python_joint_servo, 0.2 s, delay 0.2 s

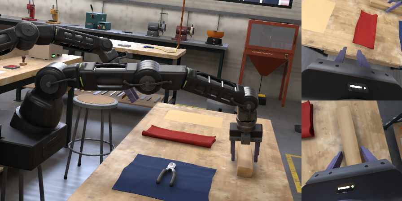R joints 82 54 14 29 7 66 -84, 289 -859 23, 41 -11 -91, 0 -99 12, 70. L joints -33 76 21 42 -8 52 -50, 535 -369 120, 0 -62 -78, -100 0 0, 40. Torso joints 543. Camera -1219 -763 530, 96 18 -22, 20 -97 11
right.servo_j([1.435, 0.951, 0.243, 0.507, 0.127, 1.158, -1.474])
right.gripper.move(0.070)
left.servo_j([-0.569, 1.318, 0.374, 0.736, -0.133, 0.911, -0.867])
left.gripper.move(0.040)
torso.move(0.543)

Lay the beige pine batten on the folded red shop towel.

right.servo_j([1.432, 0.960, 0.241, 0.491, 0.125, 1.168, -1.472])
right.gripper.move(0.018)
left.servo_j([-0.570, 1.319, 0.374, 0.735, -0.133, 0.912, -0.867])
